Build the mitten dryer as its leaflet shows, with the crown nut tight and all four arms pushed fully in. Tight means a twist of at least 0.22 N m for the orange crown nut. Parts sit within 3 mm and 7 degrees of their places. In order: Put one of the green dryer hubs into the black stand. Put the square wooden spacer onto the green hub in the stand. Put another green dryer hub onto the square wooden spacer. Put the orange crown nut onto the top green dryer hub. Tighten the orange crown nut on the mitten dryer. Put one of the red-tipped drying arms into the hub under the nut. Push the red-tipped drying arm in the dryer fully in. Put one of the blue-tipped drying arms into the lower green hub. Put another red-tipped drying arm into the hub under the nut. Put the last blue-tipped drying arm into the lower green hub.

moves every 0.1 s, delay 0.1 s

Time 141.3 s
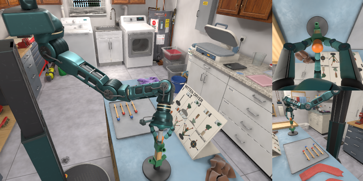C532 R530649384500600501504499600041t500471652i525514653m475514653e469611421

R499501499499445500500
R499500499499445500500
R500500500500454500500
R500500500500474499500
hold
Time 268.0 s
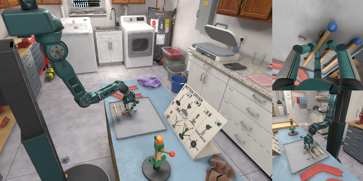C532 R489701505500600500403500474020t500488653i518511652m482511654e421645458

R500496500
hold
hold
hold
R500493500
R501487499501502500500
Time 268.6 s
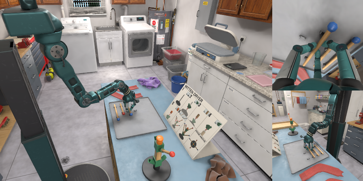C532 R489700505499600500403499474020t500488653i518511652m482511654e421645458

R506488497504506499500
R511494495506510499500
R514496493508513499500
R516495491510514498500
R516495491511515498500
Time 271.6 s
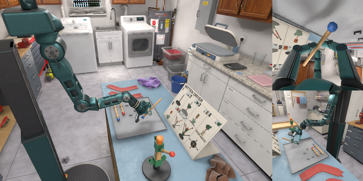C532 R528685480556561556449472581020t500488653i518511652m482511654e422646448

R513494487512514499500
R513493487512514498500
R513494486512514498500
R513494485512514498500
R513493485513513498500
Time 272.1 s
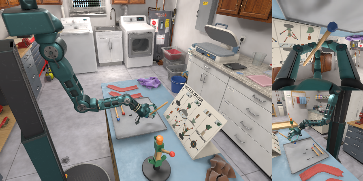C532 R535682473571548552468456584020t500488653i518511652m482511654e423646447

R512494485513513497500
R512495485512514497500
R512495485512514498500
R513494485513513497500
R512494485513513497500
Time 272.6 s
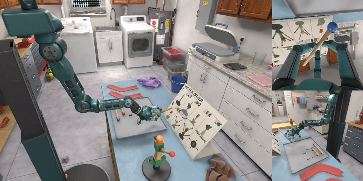C532 R542678465585532542486437577020t500488653i518511652m482511654e425645446

R512493484513514497500
R511493484513513497500
R510494484513513497500
R510494483513513497500
R511494482513513497500
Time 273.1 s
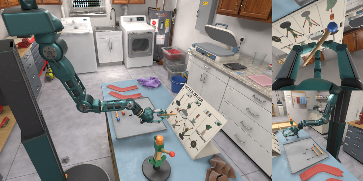C532 R549674455595517524500419559020t500488653i518511652m482511654e428644446

R511494482513513497500
R510494483513513497500
R510493483512513496500
R510493482513513496500
R509494482513513496500
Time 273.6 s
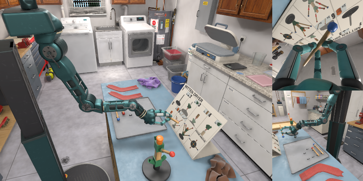C532 R554671446600508506505408539020t500488653i518511652m482511654e433643445

R508495482513513496500
R508494482513513496500
R508495482513513496500
R508494483513512496500
R508494483513512496500
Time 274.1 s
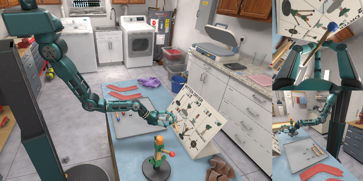C532 R559668435598502483504401514020t500488653i518511652m482511654e438640445

R507494483513513496500
R507494483513513496500
R507495483513512496500
R507495483513512496500
R506495483513513496500
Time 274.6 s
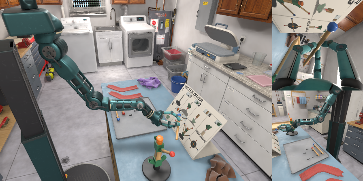C532 R563665425592502461497401489020t500488653i518511652m482511654e444637444

R505494483513513496500
R505495483513513496500
R504496484513512496500
R504496484513512496500
R503497484513513496500
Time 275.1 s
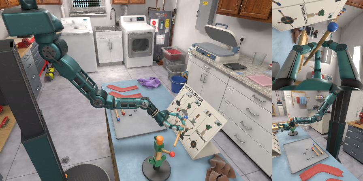C532 R565662415579508439483408466020t500488653i518511652m482511654e451633443

R503497484513513496500
R503497483513513496500
R503496483513513495500
R503496483513513495500
R501497483512513496500
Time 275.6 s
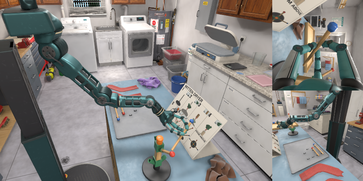C532 R566661405563519425465420451020t500488653i518511652m482511654e458628442

R500497483512513496500
R499497485511512497500
R499497487510510497500
R499499490508508497500
R499499493505506498500
